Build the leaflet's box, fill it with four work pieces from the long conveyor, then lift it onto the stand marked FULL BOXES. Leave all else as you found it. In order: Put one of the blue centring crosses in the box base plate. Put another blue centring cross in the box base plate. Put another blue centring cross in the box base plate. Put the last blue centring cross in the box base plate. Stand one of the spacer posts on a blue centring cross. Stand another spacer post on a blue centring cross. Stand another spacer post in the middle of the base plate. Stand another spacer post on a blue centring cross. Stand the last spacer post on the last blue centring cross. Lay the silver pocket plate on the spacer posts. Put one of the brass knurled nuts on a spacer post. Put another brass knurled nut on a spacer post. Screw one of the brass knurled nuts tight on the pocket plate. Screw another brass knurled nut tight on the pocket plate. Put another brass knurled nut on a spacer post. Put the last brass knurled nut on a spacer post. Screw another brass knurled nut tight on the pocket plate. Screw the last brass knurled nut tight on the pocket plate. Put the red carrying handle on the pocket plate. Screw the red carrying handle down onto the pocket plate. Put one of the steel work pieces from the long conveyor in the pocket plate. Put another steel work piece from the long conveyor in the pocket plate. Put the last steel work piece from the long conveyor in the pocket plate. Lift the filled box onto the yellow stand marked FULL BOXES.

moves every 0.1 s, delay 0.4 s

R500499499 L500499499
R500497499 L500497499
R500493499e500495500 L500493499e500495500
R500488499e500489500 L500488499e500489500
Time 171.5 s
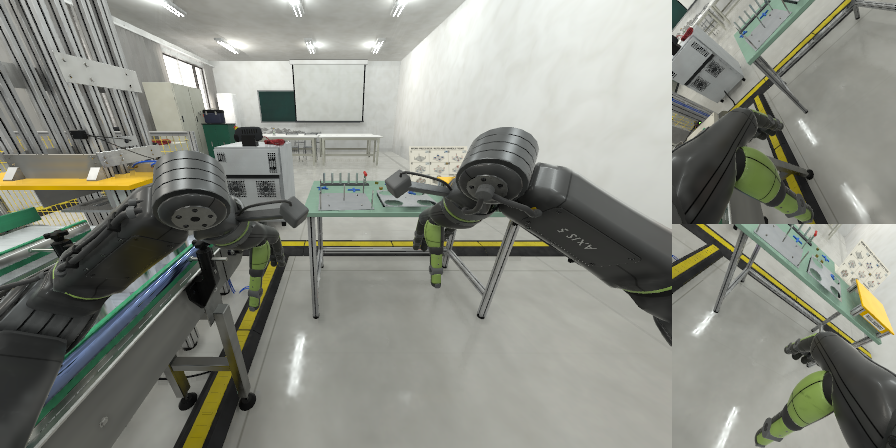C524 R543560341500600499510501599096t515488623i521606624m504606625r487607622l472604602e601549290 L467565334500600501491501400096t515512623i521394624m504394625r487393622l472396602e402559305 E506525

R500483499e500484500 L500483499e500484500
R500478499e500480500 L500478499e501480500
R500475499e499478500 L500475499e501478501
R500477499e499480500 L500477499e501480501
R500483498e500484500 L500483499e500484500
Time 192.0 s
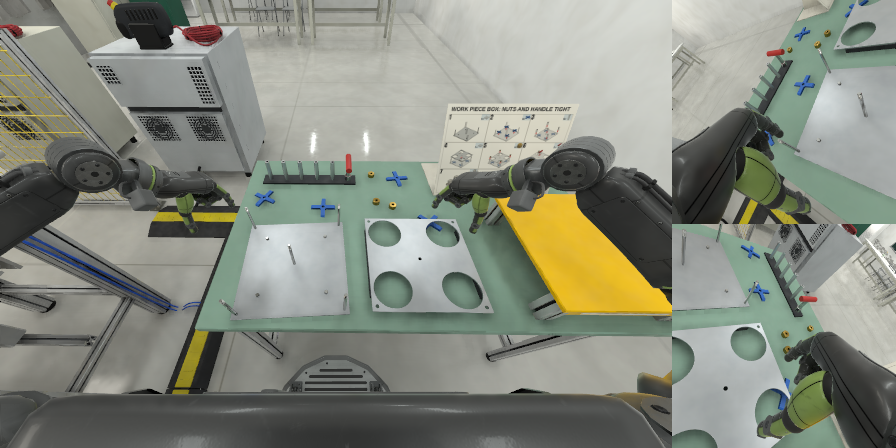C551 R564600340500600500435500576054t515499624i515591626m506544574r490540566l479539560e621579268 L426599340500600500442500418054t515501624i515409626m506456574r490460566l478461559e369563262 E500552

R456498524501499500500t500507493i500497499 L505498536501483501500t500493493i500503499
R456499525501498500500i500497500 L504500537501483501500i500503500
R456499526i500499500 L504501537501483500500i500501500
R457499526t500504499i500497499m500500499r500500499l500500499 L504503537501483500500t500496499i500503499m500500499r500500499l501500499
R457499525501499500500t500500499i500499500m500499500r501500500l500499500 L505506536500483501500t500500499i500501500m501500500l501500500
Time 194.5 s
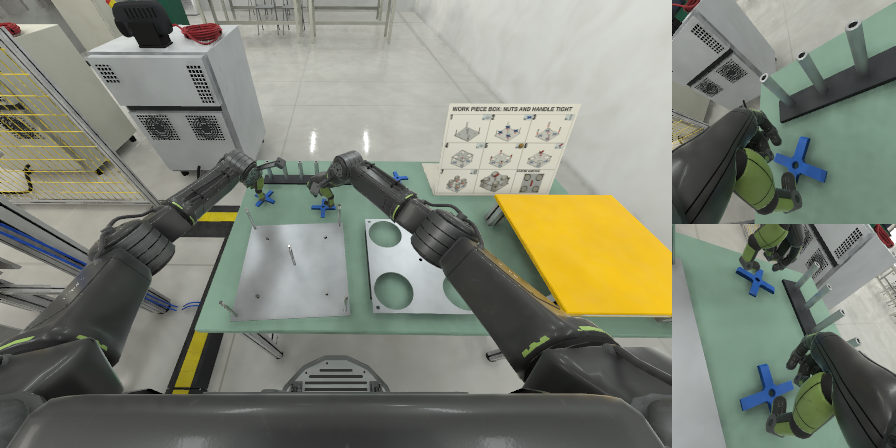C552 R486639386500600500430500571023t516521606i517573607m506543575r490540566l478539560e548585308 L432640397500600500528500404023t516479606i517427607m506456575r490460566l478461560e412584301 E500552

L502497498
hold
R501498498 L501498499
hold
R502501498 L501501499
R503511498 L500510498
R504518498 L500518497
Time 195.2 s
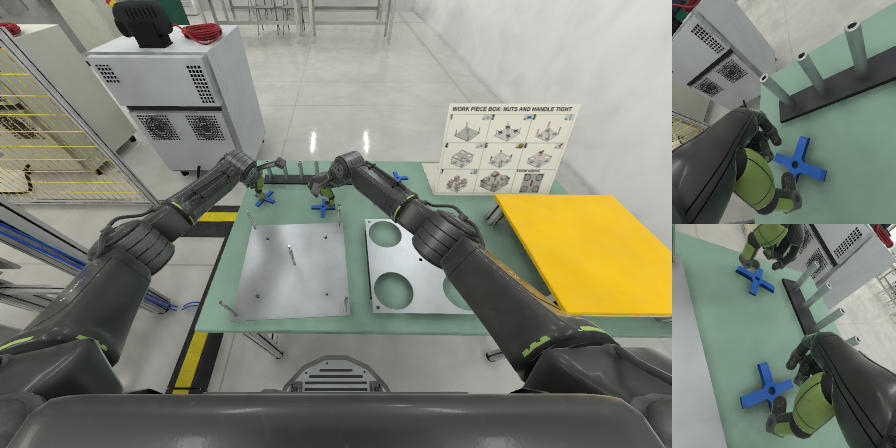C552 R487639386500600500430500571023t516521606i517573607m506543575r490540566l478539560e548585308 L432639397500600500529500404023t516479606i517427607m506456575r490460566l478461560e412584301 E500552

R503518498 L500518498
R502512498 L501511499
L501505498
R501500498
hold
Rt500505500i500495500 L501498499t500495500i500505500
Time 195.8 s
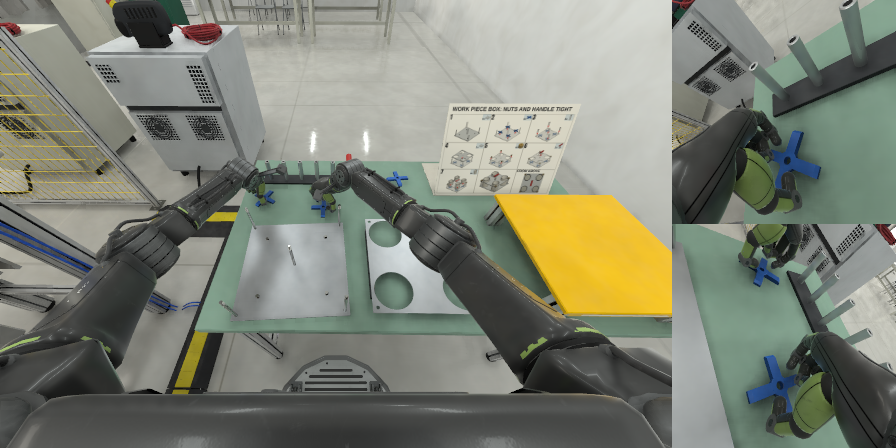C552 R488646386500600500430500571023t516521606i517573607m506543575r490540566l478539560e547588307 L432647397500600500529500404023t516479606i517427607m506456575r490460566l478461560e414587301 E500552

hold
Rt501504500 Lt501496500
Rt501502500i501495500 Lt501498500i501505500
hold
Rt500502500i500495500 Lt500498500i500505500
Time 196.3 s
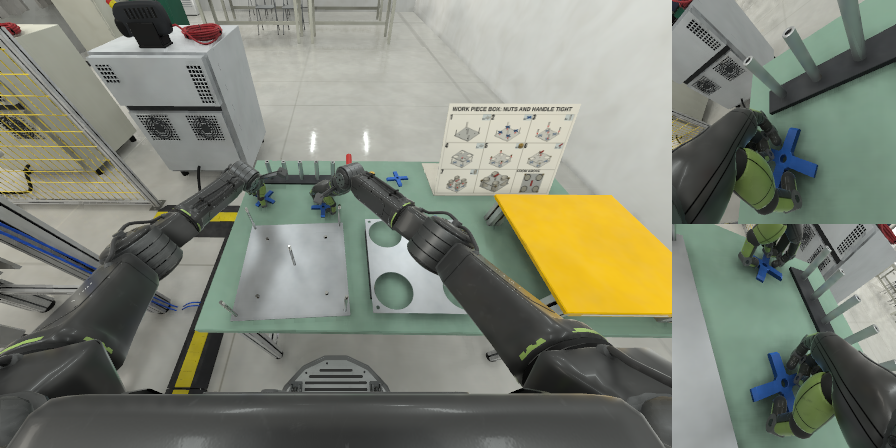C552 R488647386500600500430500572021t516522606i517572607m506543575r490540566l478539560e547588307 L432648397500600500528500404022t516478606i517428607m506456575r490460566l478461560e414587301 E500552

R501498498500501500500t500503500i500495500 Lt499500500i499500500
Rt500500499i500499499m500500499r500500499l501500499 Lt500499499i500502499m500500499l501500499
Rt500503498i501497498m500500497r500500497l501500498 Lt501497498i501504498m500500497r500500497l501500498
Rt500505498i501495497l501500497 Lt501495498i501506497l501500497
R501497499m500500497r500500497 L501497499i501505498m500500497r500500497
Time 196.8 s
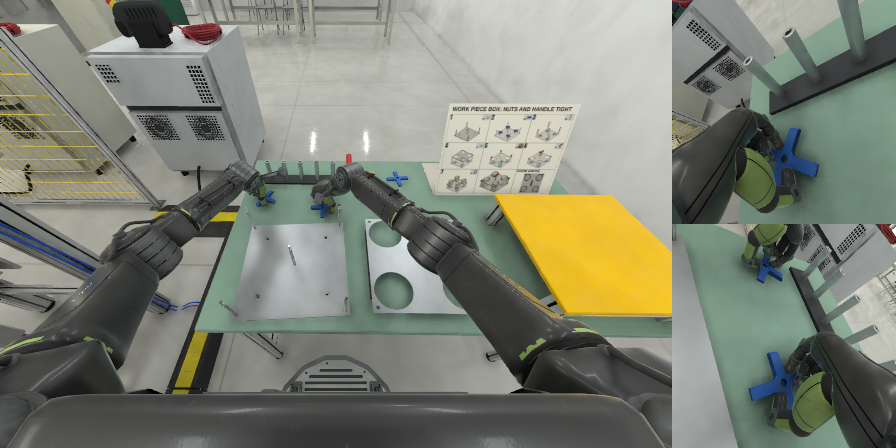C552 R488647386500600500430500572013t517526607i517565608m506543575r490540566l478539560e547588307 L432647397500600500528500404014t517474607i517435608m506456575r490460566l478461560e414587301 E500552

R501493499t500506498i501493497m500500497r500500497l501500497e501495503 L501493499t500494498i501507498m500500497r500500497l501500498
R501488498m500500497r500500497e504494504 L501487499m500500497r500500497l500500498e498493503
R502482498m500500497r500500497l500500498e506493504 L501481499m500500497r500500497l500500498e496490503
R501475499m500500497r500500497l500500498e506492504 L501475499
R501470499 L500471498i501507497m500500497r500499497l500499498
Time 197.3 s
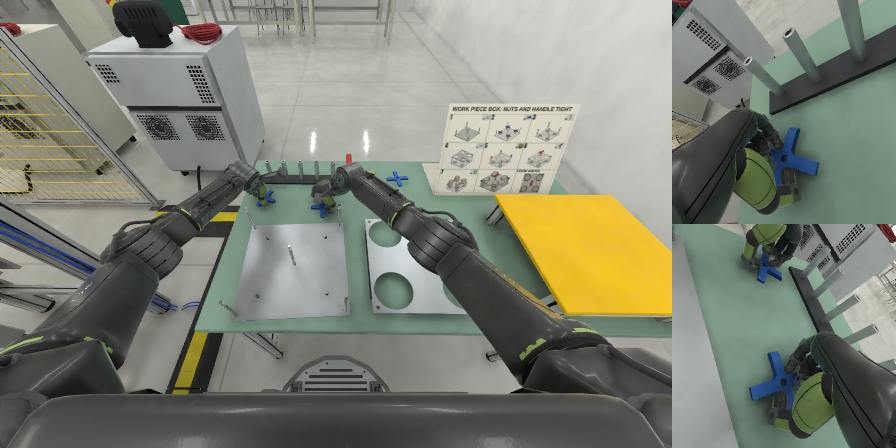C552 R488647386500600500431500572013t517527607i518565608m506543571r490540563l479539557e547588307 L432647397500600500528500404013t518473606i518435607m506456571r490460563l479461557e414587301 E500552

R501466499m500500497r500501497l500501498 L501466498
R501459499 L500459499m500500497l500499498
R501457498 L501457499
R502462499m500501498r499501499l500501499 L501462499m500499498r499499499l500499498
R501472499 L501471499
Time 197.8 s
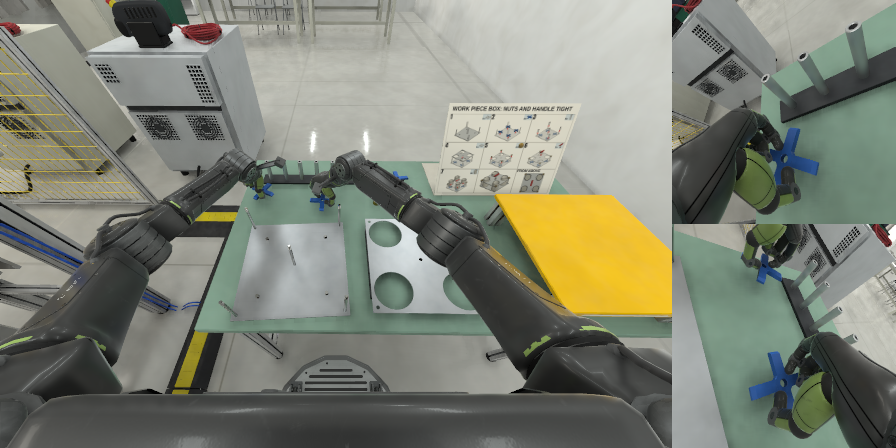C552 R488635386500600500431500572012t517527607i517565608m506544566r491540559l479539554e552583309 L432635397500600500529500404013t518473607i517435608m506456566r490460558l479460554e410581301 E500552

R500485498 L501484499
R501495498r500502499l500501499 Lt499495498r500499499
hold
R501499499
hold
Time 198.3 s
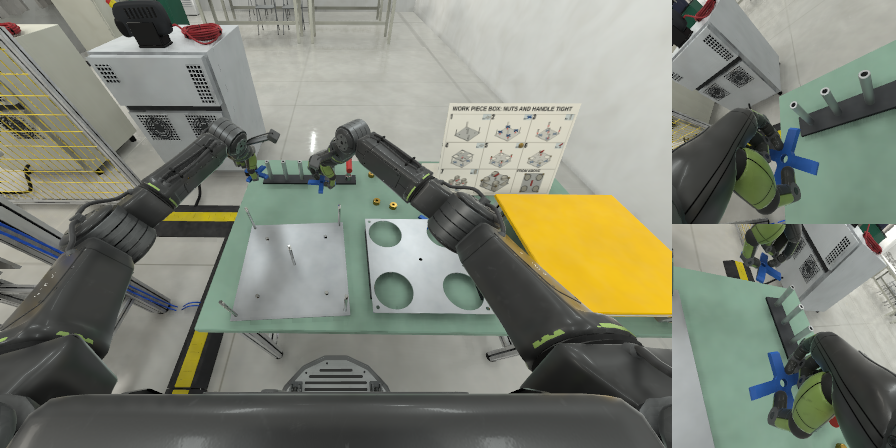C552 R488618386500600500431500572013t517527607i517565608m506544563r490541557l478541552e554577312 L432618397500600500529500404013t518473607i517435608m506455563r490458557l478459551e407576302 E500552

R501498495 L502497495500502501500
R501498486500499500500 L505492484500509501500e486497493
R502499475 L508488471500517500500
R503498465500498500500e525510494 L511489460500524499500
R503498460500498500500 L513493454500528499500
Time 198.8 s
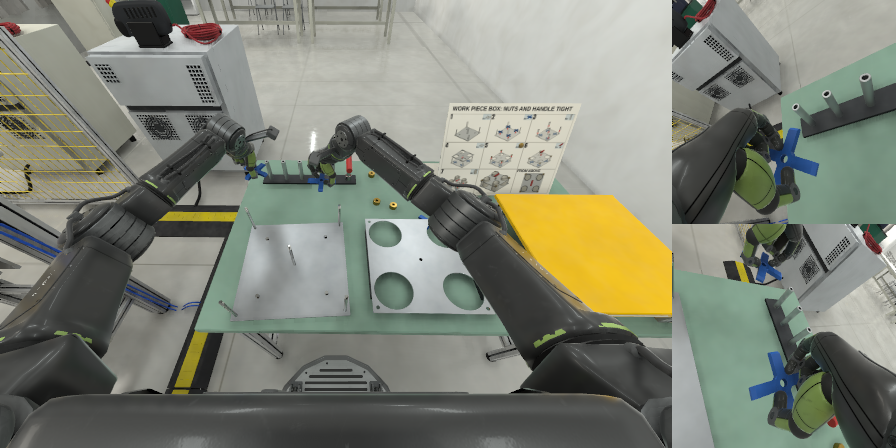C552 R488617386500600500430500572013t517527607i517565608m506545563r490543556l478542551e555577312 L432617396500600500528500404013t517473607i517435608m506455563r490458556l478458551e407575302 E500552

R503499458500498500500 L514497451500530500500
R503501458500497500500 L514501451499531500500
R503505459 L514506452499530499500
R502512464499498500500 L513513455499528499500
R501525475 L511524460499525500500
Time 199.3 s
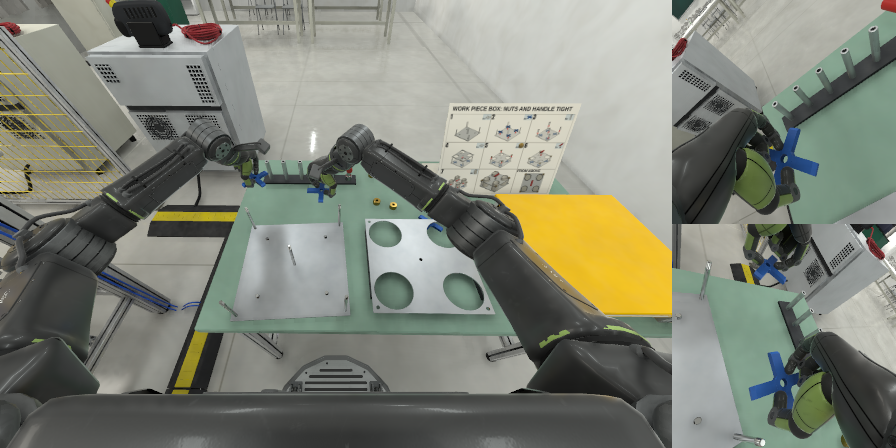C552 R489616372500600500429500570013t517527607i517565608m506545563r490543556l478542551e565581309 L437613381500600501495501400013t517473607i517435608m506455563r490458556l478458551e394575293 E500552

R501534487 L509533467500521500500
R501538494 L507541476500515499500
R501535498500499500500 L505542485499509499500e500511492
R501529499 L503537492499505500500
R501521499 L502528496500502500500
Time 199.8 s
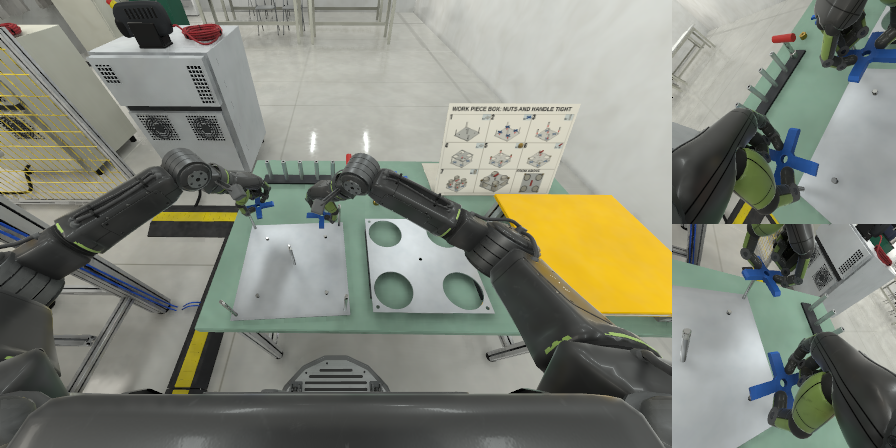C552 R489625353500600500426500567013t517527607i517565608m506545563r490543556l478542551e574592303 L444621356499600500442500418013t517473607i517435608m506455563r490458556l478458551e381578277 E500552

R501510499 L501514497
hold
hold
hold
hold
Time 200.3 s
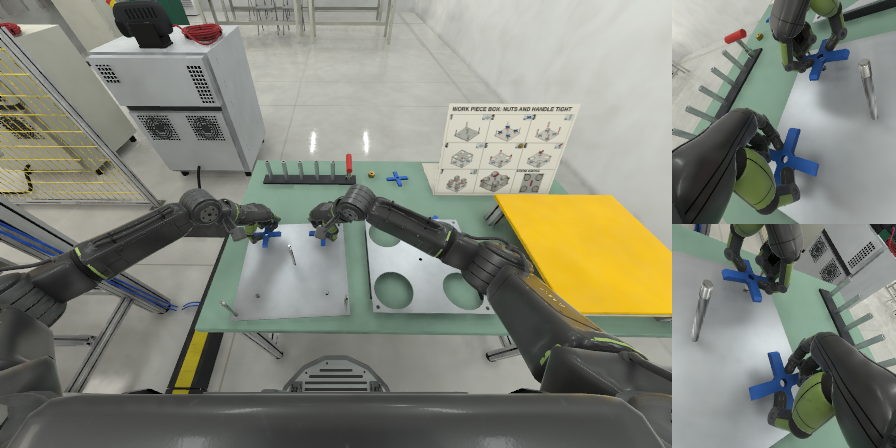C552 R490640352501600500426501567013t517527607i517565608m506545563r490543556l478542551e574597299 L445640350500600500432499426013t517473607i517435608m506455563r490458556l478458551e382583275 E500552

hold
R500498500
hold
hold
R501499499
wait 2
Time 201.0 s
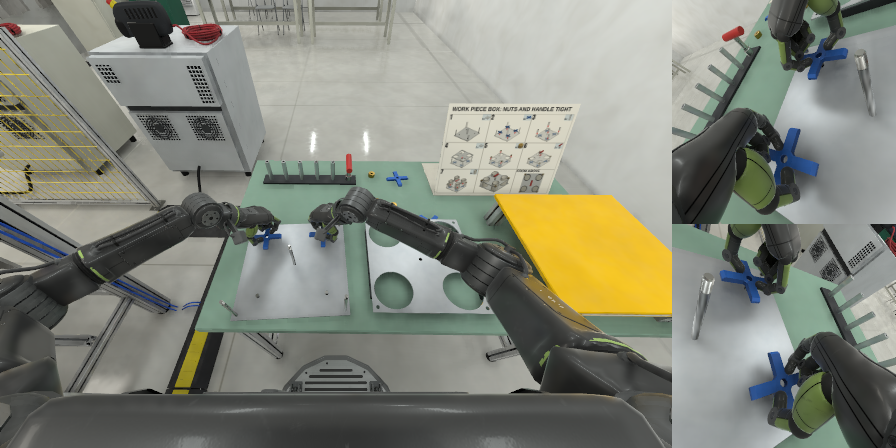C552 R489641352501600500426501567013t517527607i517565608m506545563r490543556l478542551e573597299 L445641350500600500433500426013t517473607i517435608m506455563r490458556l478458551e382583274 E500552

R503503502499500500500 L499502502
R505507505498500499500 L497507505499500500500
R505509505498500499500 L497509505
R503508502 L499507502
R502507499 L500506499
R501505498 L501505498
R501505499 L501504499
hold
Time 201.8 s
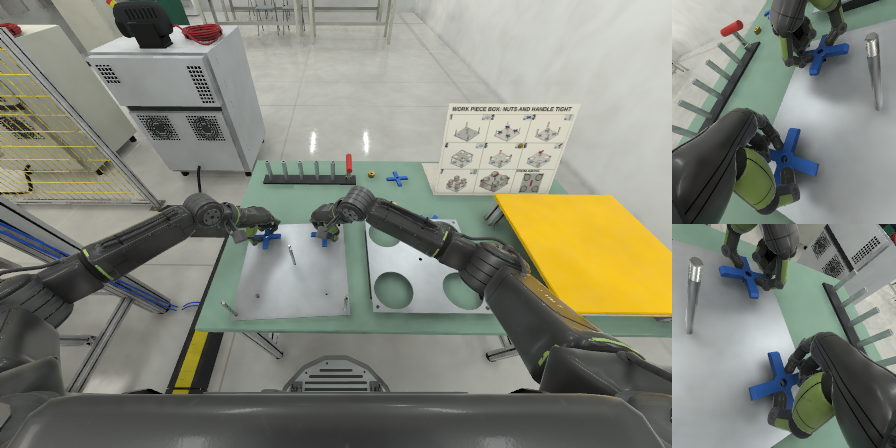C552 R491644354502600498426503567013t517527607i517565608m506545563r490543556l478542551e573597299 L444644352500600499433499426013t517473607i517435608m506455563r490458556l478458551e383584275 E500552

L501499499
L501499499
Ri501494498 Lm500500499r500499500
Rt500503499i501497500 Lt500498499i501503499
Rt500499500i500501500 Lt500501500i500499500m500500501r500501500
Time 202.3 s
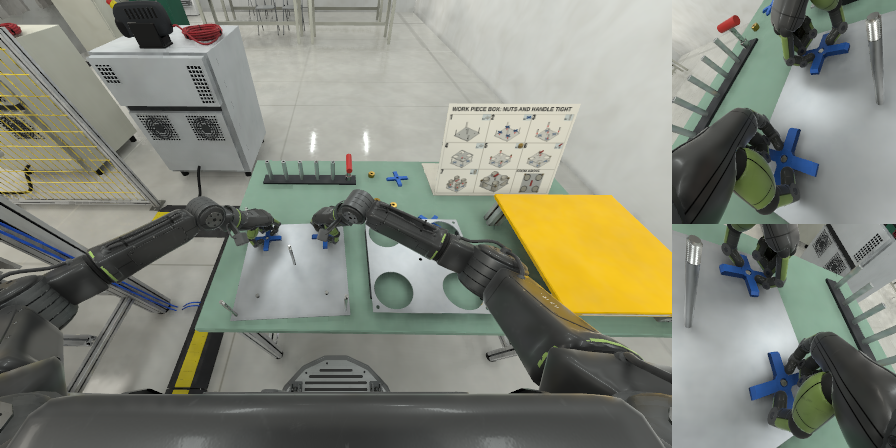C552 R491646354502600497426503567013t517527607i517565608m506545563r490543556l478542551e572598298 L444646352500600499433499426013t517473607i517435608m506455563r490458556l478458551e384585275 E500552

Rt500497501i500503500 Lt500503500i500497500m500500501r500501500
Rt499495500i499505500 Lt499505501i499495500
Ri499504500 Lt499505500
Rt500498499m500499505r500499502l500499501 Lt500502500i500497500m500501505r500500503l500501504
Ri500501500m500500506r500498506l501498505 Lt500500499m500500506r500501504l500501503
Ri500501500m500500506r500499504l500498504 Lm500500506r500501507l501502506
R500492498t500501500m500500506r500497504l501499506 L501492498m500500505r500501505l500501503
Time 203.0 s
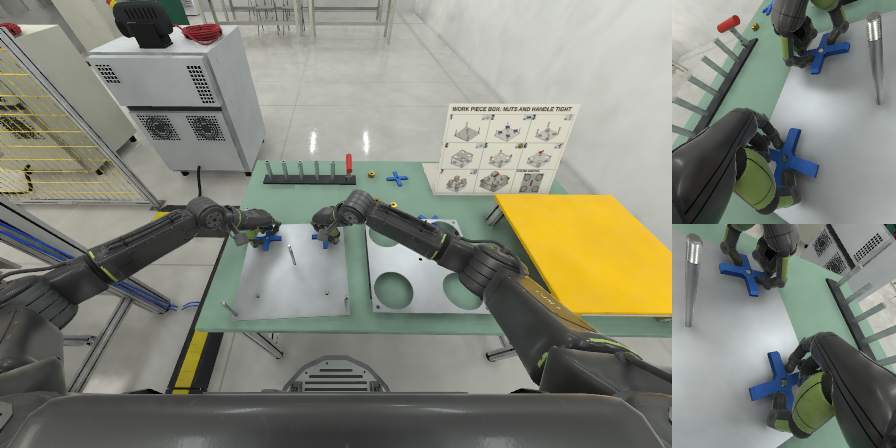C552 R491647354502600497426503567019t517523607i517569608m506545563r490543556l478542551e572598298 L444647352500600499433499426019t516477608i517431608m506455564r490458556l478458551e384585275 E500552

R499482497m500499505r500498504 L502482497m500501504r500501505l500500503
R497470495l501499504e501488509 L505470495m500501503r500500502l500500502
R495463493l500500502 L508463493m500500502r500500502
R495457493m500500501r500501502l500500501 L508457494
R497454495 L505454496l501500501
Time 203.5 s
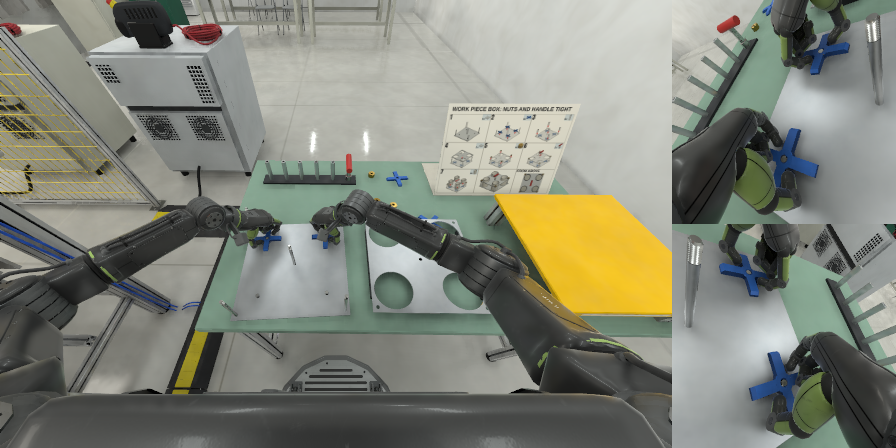C552 R491645354502600497426503567020t517522607i517571608m506544572r490540562l479539557e573597299 L444645352500600499433499426021t516478607i517429608m506456572r490459563l478461557e383584275 E500552

R499459497 L503458497
R500467498 L502467498
R500479498 L502479499
R500491499 L502491499
hold
